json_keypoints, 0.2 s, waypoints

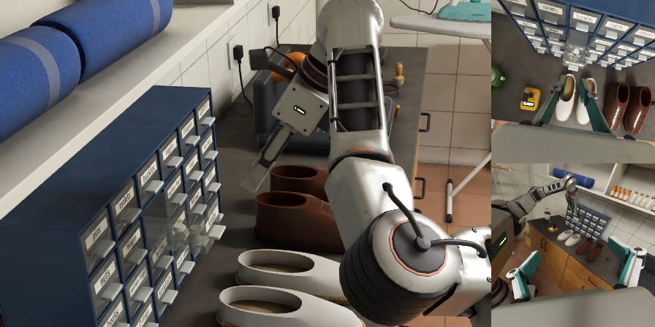R 394 -114 430, 19 95 -26, 90 -6 43, 144. L 528 592 288, 37 37 -85, 71 -71 0, 31. Camera -244 1010 749, 79 -41 -45, -49 -87 -6
{"right": {"points": [371.8, -227.3, 460.2, 320.5, -108.3, 394.5, 468.2, -118.7, 464.6]}, "left": {"points": [483.8, 547.1, 390.0, 546.2, 573.9, 287.9, 510.4, 609.8, 288.0]}}

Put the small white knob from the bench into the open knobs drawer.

{"done": true}
